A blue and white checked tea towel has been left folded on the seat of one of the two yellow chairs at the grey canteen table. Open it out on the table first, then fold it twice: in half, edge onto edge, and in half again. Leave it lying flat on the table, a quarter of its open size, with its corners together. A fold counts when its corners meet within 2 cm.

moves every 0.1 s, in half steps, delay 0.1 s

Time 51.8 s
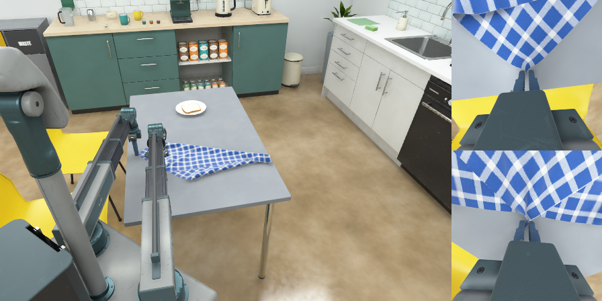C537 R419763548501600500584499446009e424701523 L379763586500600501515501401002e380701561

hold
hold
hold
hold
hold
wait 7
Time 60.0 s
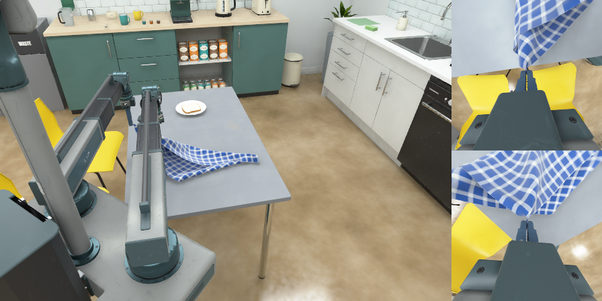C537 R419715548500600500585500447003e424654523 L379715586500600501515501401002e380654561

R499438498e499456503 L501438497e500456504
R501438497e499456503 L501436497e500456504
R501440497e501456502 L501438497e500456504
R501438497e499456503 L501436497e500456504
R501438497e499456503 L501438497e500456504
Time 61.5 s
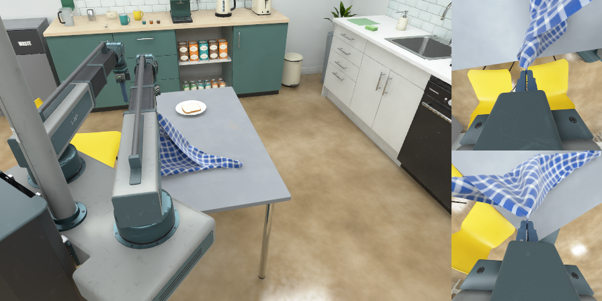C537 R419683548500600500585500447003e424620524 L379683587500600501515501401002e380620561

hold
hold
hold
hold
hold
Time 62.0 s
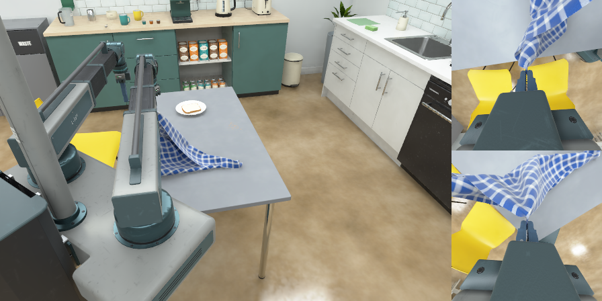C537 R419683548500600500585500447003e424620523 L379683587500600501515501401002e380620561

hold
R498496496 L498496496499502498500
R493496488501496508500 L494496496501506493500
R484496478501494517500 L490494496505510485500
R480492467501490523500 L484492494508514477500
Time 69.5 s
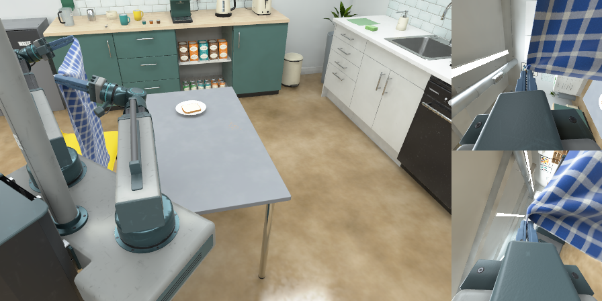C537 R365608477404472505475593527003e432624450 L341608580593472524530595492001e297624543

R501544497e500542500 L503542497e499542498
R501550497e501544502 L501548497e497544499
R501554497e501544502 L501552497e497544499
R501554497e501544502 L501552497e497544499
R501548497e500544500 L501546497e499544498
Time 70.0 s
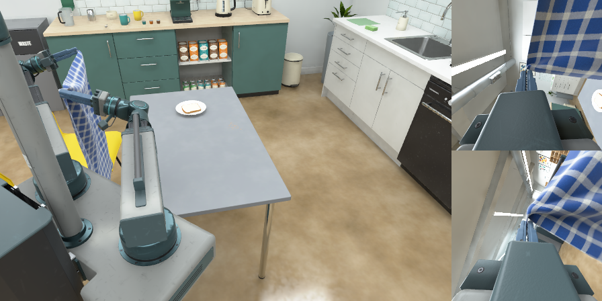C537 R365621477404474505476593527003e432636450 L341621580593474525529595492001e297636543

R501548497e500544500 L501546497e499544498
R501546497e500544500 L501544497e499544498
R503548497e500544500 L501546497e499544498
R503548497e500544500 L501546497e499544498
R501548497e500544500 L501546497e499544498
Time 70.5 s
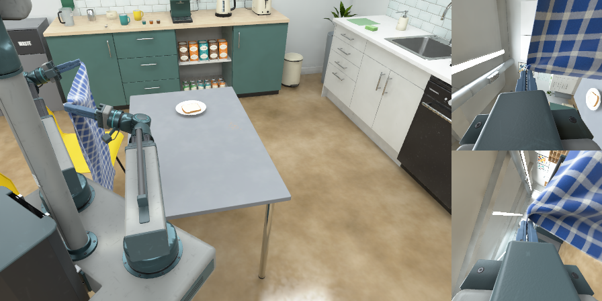C537 R365633477404474505476593527003e432648450 L341634580593474525529595492001e297648543

R501548497e498544501 L501546497e500544500
R501546497e498544501 L501544497e500544500
R501546497e498544501 L501544497e500544500
R501546497e498544501 L501544497e500544500
R501548497e500544500 L501546497e500544500
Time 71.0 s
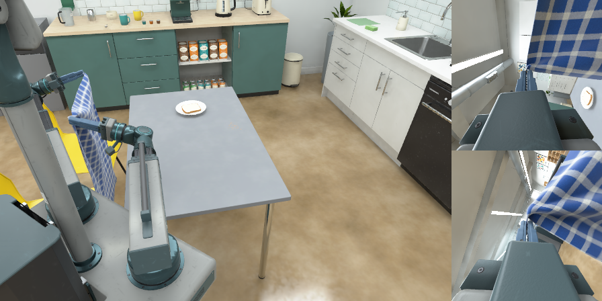C537 R365646477404474505476593527003e432661450 L341646580593474525529595492001e297661543

R501548497e500544500 L501546497e500544500
R501548497e500544500 L501546497e500544500
R501548497e500544500 L501546497e500544500
R501546497e500544500 L502546499e500544500
R501546497e498544501 L502544499e500544500
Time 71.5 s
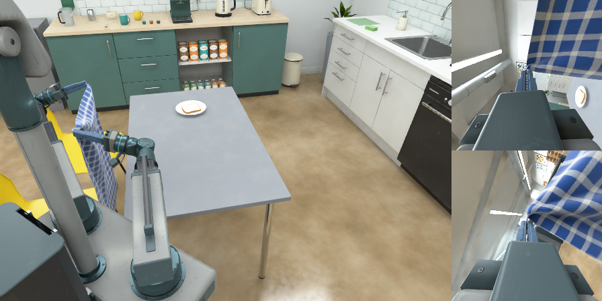C537 R365658477404474505476593527003e432673450 L341659580593474525529595492001e297673543

R501548497e501544502 L503546497e500544500
R501546497e501544502 L503544497e499544498
R501546497e501544502 L501544497e500544500
R501548497e501544502 L501546497e498544501
R502548499e501544502 L501546497e500544500
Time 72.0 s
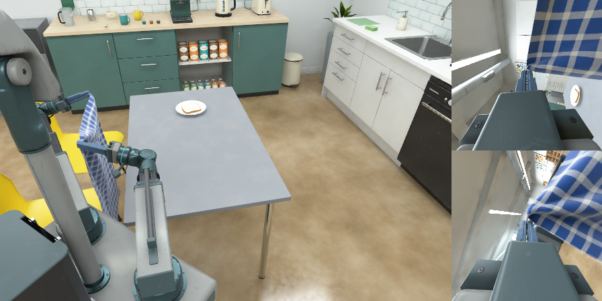C537 R365671477404474505476593527003e432686450 L341671580593474525529595492001e297686543

R502548499e501544502 L501546497e498544501
R501548497e500544500 L502546499e498544501
R501546497e500544500 L501544497e500544500
R501542497e498544501 L501540497e500544500
R501536497e498544501 L501534497e500544500
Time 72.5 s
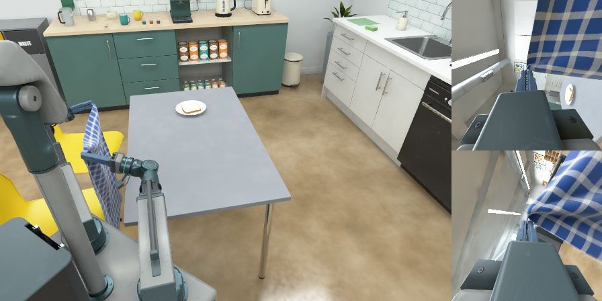C537 R365683477404474505476593527003e432698450 L341683580593474525529595492001e297698543

R501528497e498536501 L502526499e500536500
R501518497e498524501 L502516499e500524500
R501510497e498512501 L501508497e500512500
hold
hold
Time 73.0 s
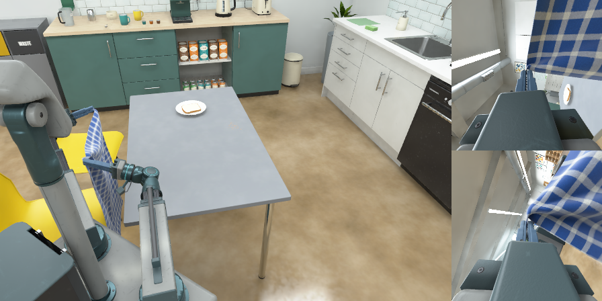C537 R365689477404472505474593527003e432706450 L341689580593472524531595492001e297706543

hold
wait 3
R522504501501500497500 L522502501494506502500
R545512505501500493500 L548512506489512505500
R571524509499500487500 L578522510487514510500
R587532511499500483500 L594530512487514514500
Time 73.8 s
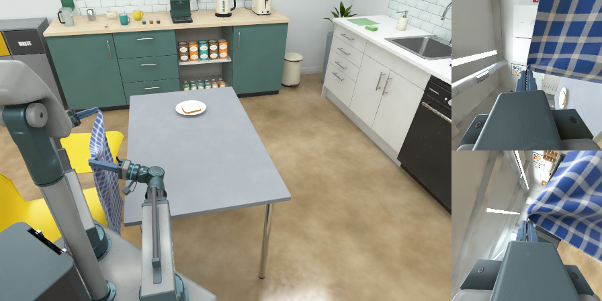C537 R371692478403476505478594527003e436706450 L348692581595476521527595486001e301706546

R596536512501500482500 L603534513488514518500
R596538512503500481500 L601538514491512519500
R597542513504500479500 L599540515491510519500
R597544513504500479500 L599540515491510521500
R597544513502500480500 L599542515491510521500
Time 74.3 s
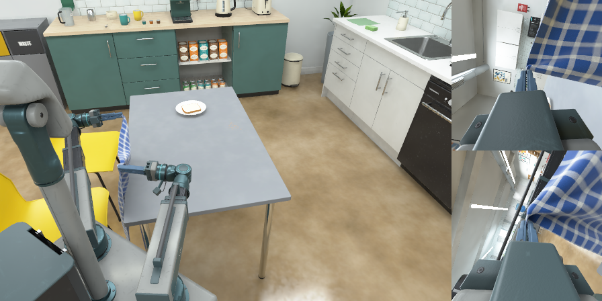C537 R397702482400493506495596529003e456706453 L375702585599493511510596473001e321706554

R595544514504500479500 L599544515494510522500
R595546514504500479500 L599544513497508523500
R595546514503498477500 L597546513499506522500
R595548514505498476500 L595548514497508525500
R593552515509498475500 L595550514497510525500
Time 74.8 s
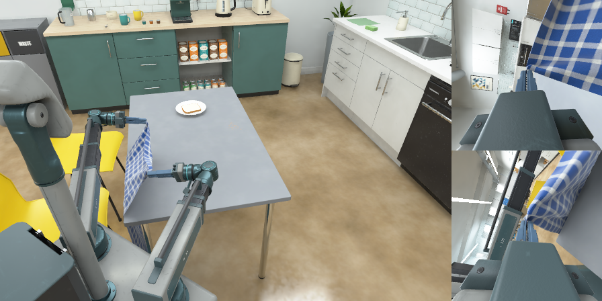C537 R422715487401513505514594532003e476706459 L401715590599513503489594469001e343706563

R592554513513500473500 L595552514498510527500
R592554513514502472500 L593552515500510526500
R592556513518502471500 L591552514501512528500
R592556513520502470500 L591552514501514528500
R593552515518500471500 L593550515503512527500
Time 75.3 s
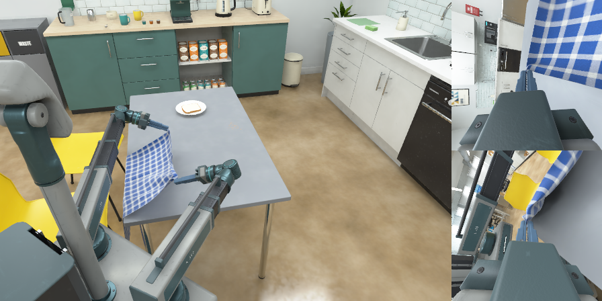C537 R447729492407536510536582543003e494706462 L426729595593536492463588471001e368706573

R593550515515500470500 L593548515505512526500
R593548515515498470500 L593546515508510525500
R595544514514496472500 L596542516512508523500
R598540517513496473500 L598538515516506522500
R598536517511496476500 L598534517515506520500
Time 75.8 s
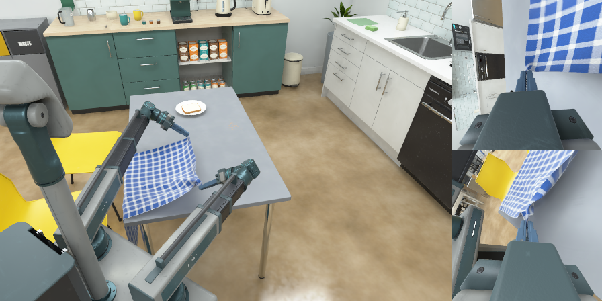C537 R473742496419556515554563555003e509706465 L452742600581557487442579481001e396706582

R598530517510494478500 L598528517516506517500
R601526518509492479500 L601524518519504514500
R601524518507492482500 L600522516525500513500
R598520517507494482500 L598518517530498514500
R591518514508496484500 L591516516533496512500
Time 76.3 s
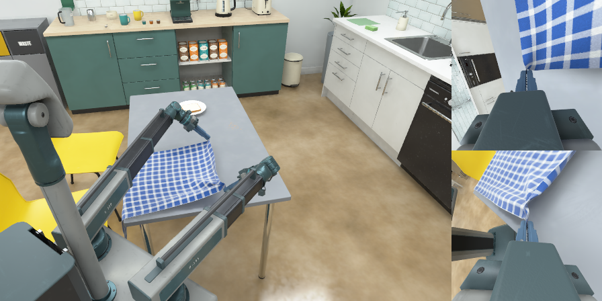C537 R500750502429569516561548564003e527706471 L478751605572570496430572497001e425706584

R584516514509496485500 L584512514536494513500
R582514515507494486500 L580512514535494516500
R582512515505494487500 L582510515533494516500
R587510516504494490500 L588510517532494519500
R592510518504492490500 L592508518530496520500
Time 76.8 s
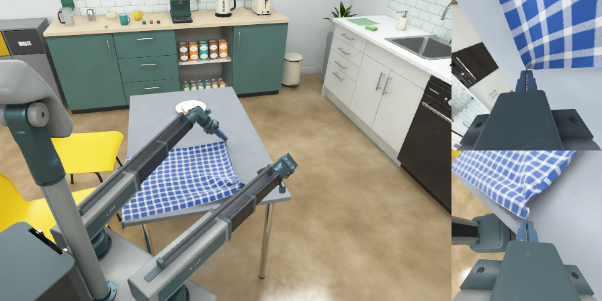C537 R523755506438576517563536569003e544706476 L502755610561577521421559514001e451706574

R599508519504492490500 L597506518526500520500
R597506520505492491500 L597504518521500519500
R580504514503494492500 L581502516515500515500
R556500509502494495500 L557498511511500511500
R528498505 L528496505
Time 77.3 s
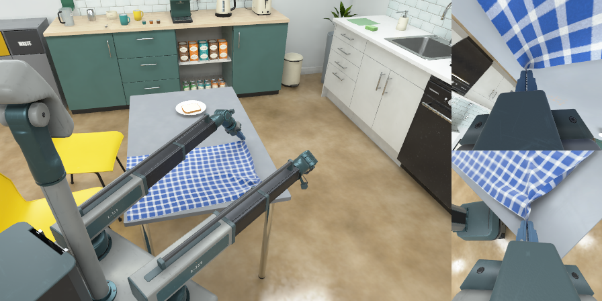C537 R547757511442580515560529575003e564706483 L525757615547580536412541523001e481706570

hold
hold
hold
R499496498
hold
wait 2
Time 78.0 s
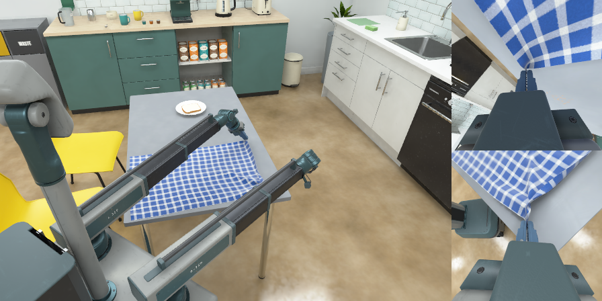C537 R549757512443581515559528575003e568706484 L528757615546580537411540524001e485706570

hold
hold
R499494498500500500533 L499496498500500500534
hold
hold
R498496501
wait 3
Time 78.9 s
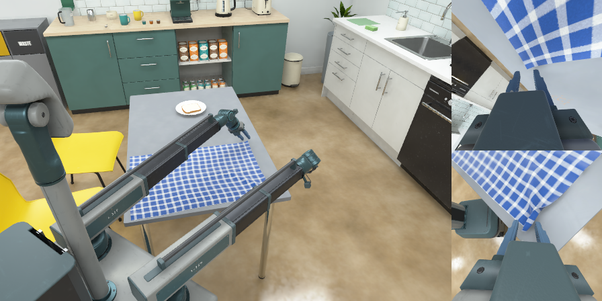C537 R549757512443581515559528575036e568706484 L528757615546580537411540524035e485706570

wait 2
R499494498 L500494500
R499486498e502492499 L500486500e501492502
R499470498e502476499 L497470499e501476502
R499454498e502462499 L497452499e498462501
R499444498e504454498 L497442499e497454499
R499442498e504454500 L499442498e497454499
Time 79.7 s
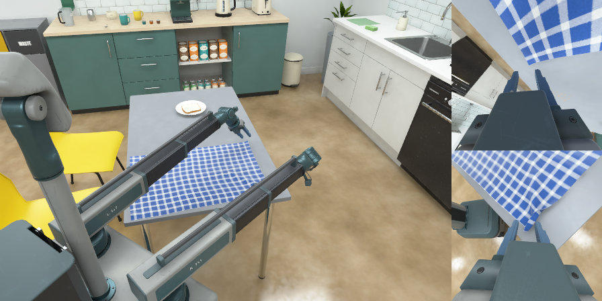C537 R549753512443580515559528575036e568702484 L528752615546580538411540524035e485702570

R498448501e503456501 L499448498e500456500
R498458501e496462502 L499458498e504462505
hold
R499492498
L500498500
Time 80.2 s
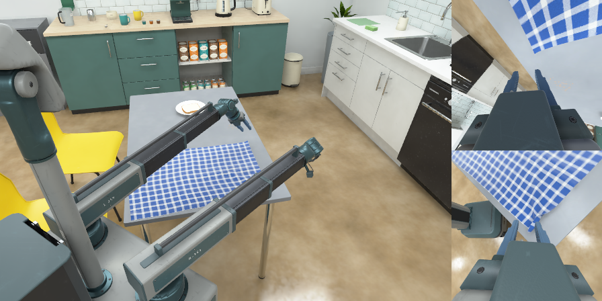C537 R549742512443581515559528575036e568691484 L528742615546580537411540524035e485691570

hold
hold
R475502493500506494500 L474500494495498504500
R448510489499512487503 L448508489490496507503
R421516483499518481500 L422514485482494508500
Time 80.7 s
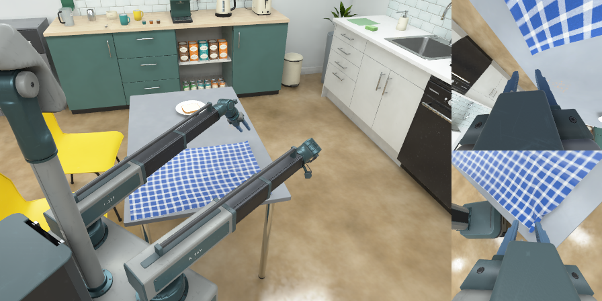C537 R548743512444581516561528574036e565691483 L526743615545581537411539523035e484691570

R410522482497522477500 L411520483473492507500
R405522479496524476500 L405522481468492507500
R405518481496524476500 L403518480467492510500
R405516479493524477500 L403516480469492513500
R403516480489524479504 L403514480471490514504
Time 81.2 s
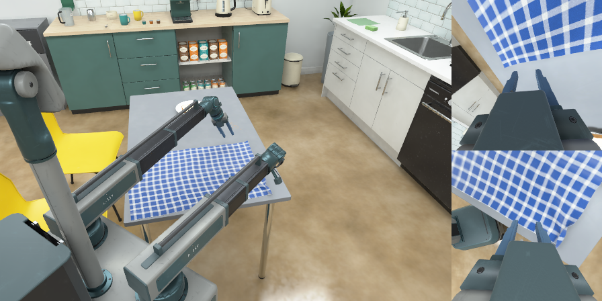C537 R522749506468592522580514558039e531691472 L500749610536592516407536506038e468691576

R403514480487524479500 L403514480475490517500
R400512479485524480500 L402512478476490521500
R400508479484524483500 L401508481480488524500
R400506479482524484503 L399506482483488527503
R400504479479524487500 L398504480492486527500
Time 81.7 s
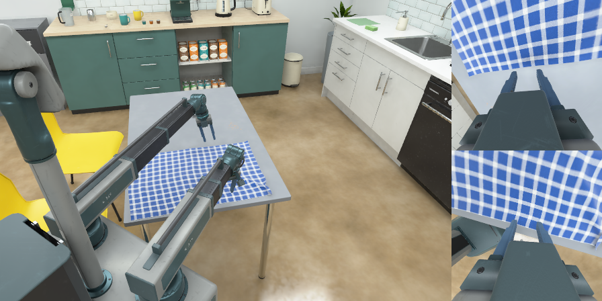C537 R495753501489598514593505537046e496691468 L474753605519598498402518489045e454691582

R402502478480522489500 L402502478500486526500
R419500482484518492500 L419498482505488522500
R442498485486514493500 L443496487506492515500
R471498493 L471496493
hold
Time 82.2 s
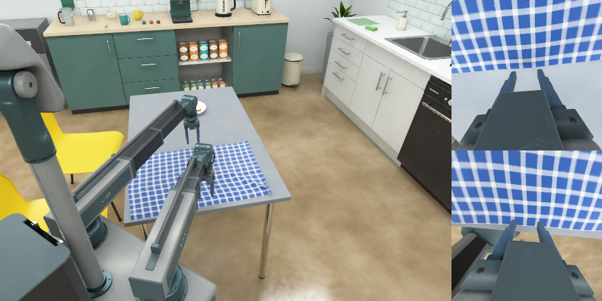C537 R475754496500600500598500521046e471691471 L453754600501600500402501479045e445691577

R499498498
hold
L499496498
hold
hold
L497496499
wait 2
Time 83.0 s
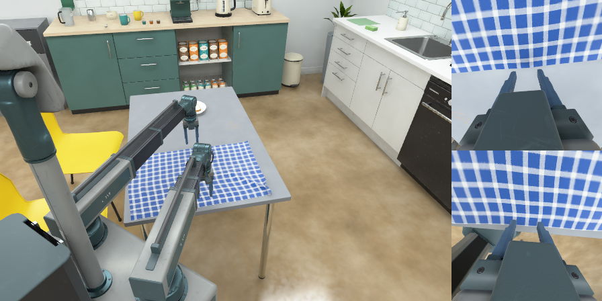C537 R474754496500600500598500521046e470691472 L453754600501600500402501479045e444691576

hold
R504498490500498500500 L492496486501498502500
R505498481500494500500 L485496476
R504496483 L489496479500498500500
hold
hold
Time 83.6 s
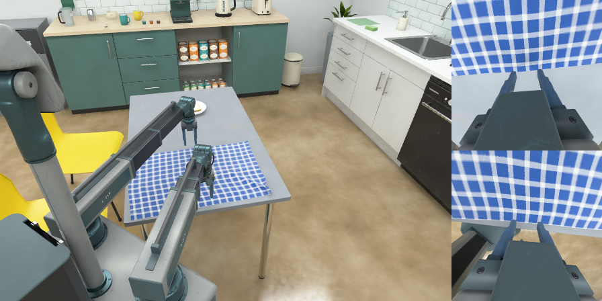C537 R475754494500600500597500523046e471691469 L450754597500600500402500478045e442691573

hold
hold
hold
R499502498 L499500498
R499514498e500518500 L499514498e500518500
R499530498e500534500 L499530498e500534500
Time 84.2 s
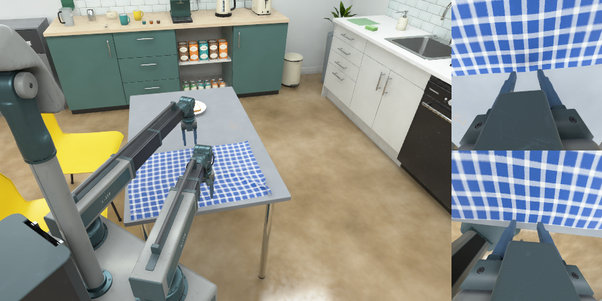C537 R475755494500600500597500523046e471692469 L450755597500600500402500478045e442692573

R501540497e500542500 L500538500e500542500
R501536497e500538500 L500536500e500538500
R499522498e500526500 L499522498e500526500
hold
R500498500 L500498500
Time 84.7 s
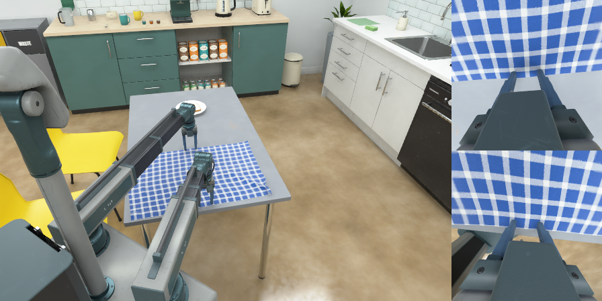C537 R475763494500600500597500523046e471700469 L450763597500600500402500478045e442700573

hold
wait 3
R499498498500500500490 L500498500500500500490
hold
hold
hold
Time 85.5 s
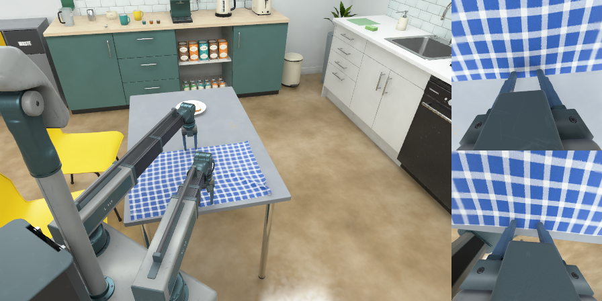C537 R475763494500600500597500523046e471700469 L450763597500600500402500478045e442700574

hold
hold
R500498500500500500490 L499498498500500500490
R500498500500500500490 L499498498500500500490
hold
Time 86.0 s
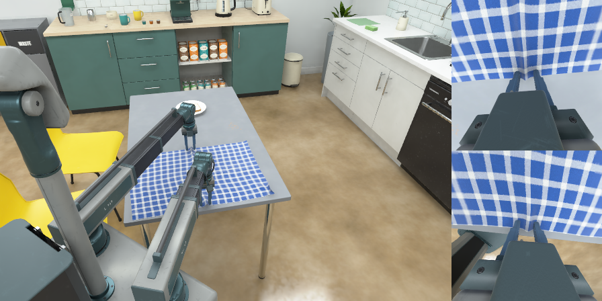C537 R475763494500600500597500523026e471700469 L450763597500600500402500478026e442700574

hold
R501498497500500500492 L499498498500500500491
hold
hold
hold
R499498498500500500491 L501498497500500500492
